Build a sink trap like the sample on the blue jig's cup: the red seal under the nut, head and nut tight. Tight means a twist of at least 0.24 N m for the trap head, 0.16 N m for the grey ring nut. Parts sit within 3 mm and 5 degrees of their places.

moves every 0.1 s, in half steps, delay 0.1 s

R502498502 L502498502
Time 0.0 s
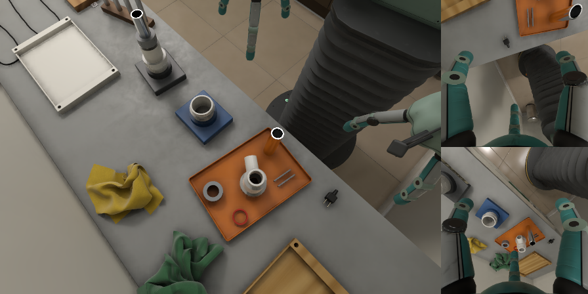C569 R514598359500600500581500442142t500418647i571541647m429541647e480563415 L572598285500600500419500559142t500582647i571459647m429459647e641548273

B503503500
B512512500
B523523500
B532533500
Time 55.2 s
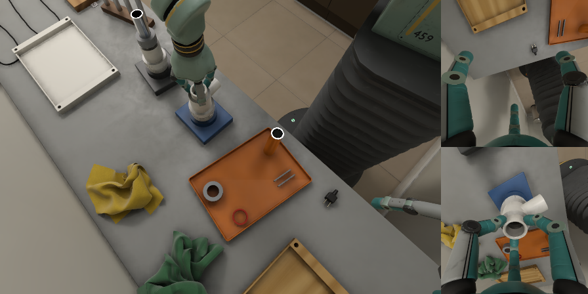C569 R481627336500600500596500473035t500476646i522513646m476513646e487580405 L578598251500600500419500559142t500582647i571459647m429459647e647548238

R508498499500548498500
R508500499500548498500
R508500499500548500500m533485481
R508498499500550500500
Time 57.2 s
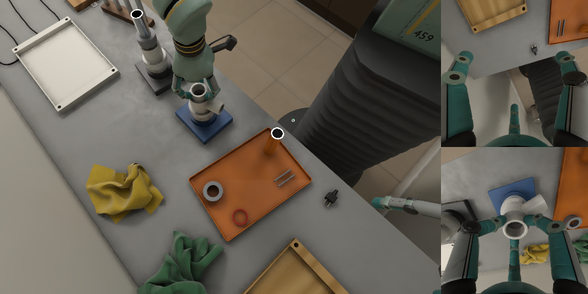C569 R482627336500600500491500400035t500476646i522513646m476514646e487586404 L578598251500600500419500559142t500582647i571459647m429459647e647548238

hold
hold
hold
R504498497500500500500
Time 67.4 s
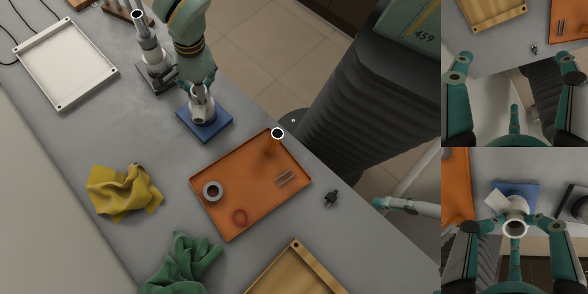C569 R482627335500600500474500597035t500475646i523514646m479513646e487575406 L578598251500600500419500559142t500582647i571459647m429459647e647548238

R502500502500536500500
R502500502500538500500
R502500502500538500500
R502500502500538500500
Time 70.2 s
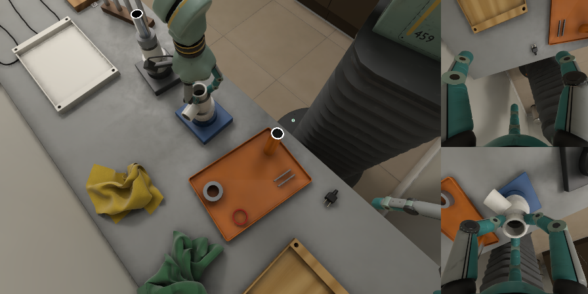C569 R482627335500600499533501594035t500475646i524513646m480514646e487576406 L578598251500600500419500559142t500582647i571459647m429459647e647548238

Ri466486480m525479483
R502498502500506500500
hold
hold
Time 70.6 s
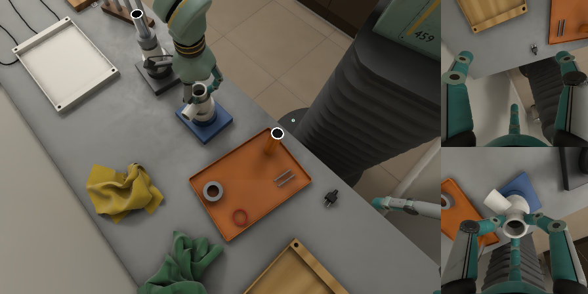C569 R482627335500600500535501594035t500475646i523513646m480514646e487576406 L578598251500600500419500559142t500582647i571459647m429459647e647548238

R502498502500504500500
R502498502500506500500
hold
R502498502500506500500
R502498502500506500500
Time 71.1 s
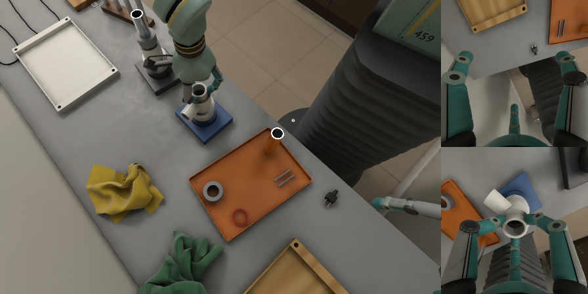C569 R482627335500600500536500593035t500475646i523513646m480514646e487576406 L578598251500600500419500559142t500582647i571459647m429459647e647548238

Rm524478483
R502496502500506500500
R502496502500500500500
hold
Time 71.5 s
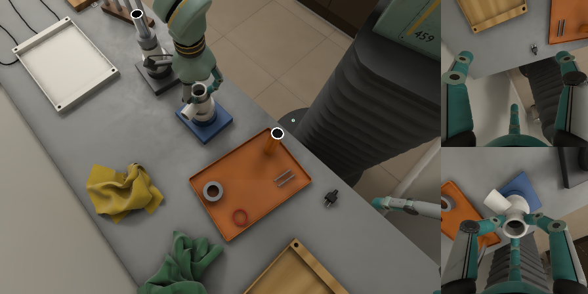C569 R482627335500600500538500593035t500474646i523513646m479513646e487576406 L578598251500600500419500559142t500582647i571459647m429459647e647548238

hold
hold
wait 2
R502496502500506500500
R502496502500508500500
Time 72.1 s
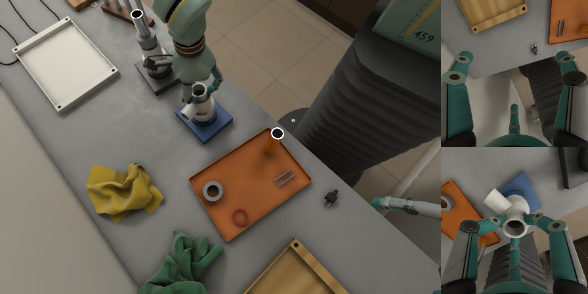C569 R482627335500600500537500593035t500474646i523513646m479513646e487576406 L578598251500600500419500559142t500582647i571459647m429459647e647548238

R502496500500508500500
Rt500525488i466487480
hold
hold
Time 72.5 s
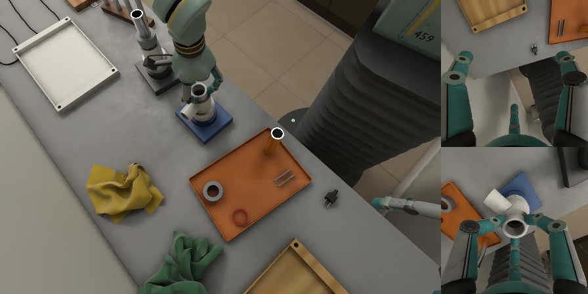C569 R482627335500600500539500592035t500475646i523513646m479513646e487576406 L578598251500600500419500559142t500582647i571459647m429459647e647548238

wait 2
Rt500513495i481493492m513489493
Rt500499500i499500500m501500500
Rt500498500i501501500m499500500
Rt500497500i502501500m498500500
R502498502t500497500i502502500m497501500
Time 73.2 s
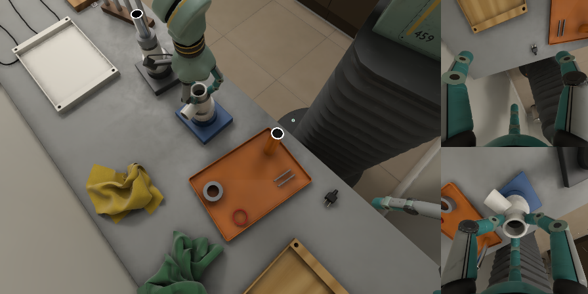C569 R481627335500600500540500592040t500472646i525514647m477515646e487576406 L578598251500600500419500559142t500582647i571459647m429459647e647548238

Rt500493500i506504500m492503500
Rt500487500i511507500m486507500
Rm488506500
Rt500493500
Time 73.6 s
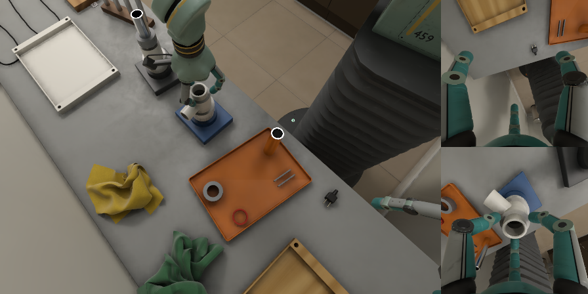C569 R481627335500600500540500592060t500462646i533519647m467520646e487576406 L578598251500600500419500559142t500582647i571459647m429459647e647548238

Rm497501500
hold
hold
Rt500499500
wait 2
R504486499
R504472499
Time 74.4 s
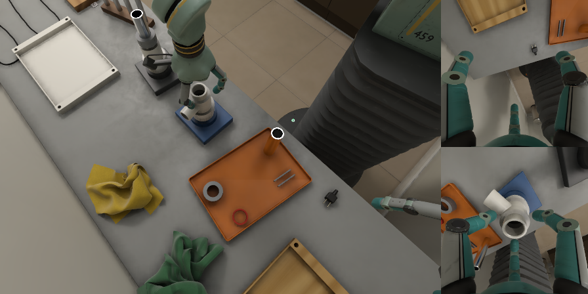C569 R481627335500600500540500592070t500457646i537522647m463522646e487576406 L578598251500600500419500559142t500582647i571459647m429459647e647548238

R504450499
R510434498
R526430489500496500500
R545438480500492500500
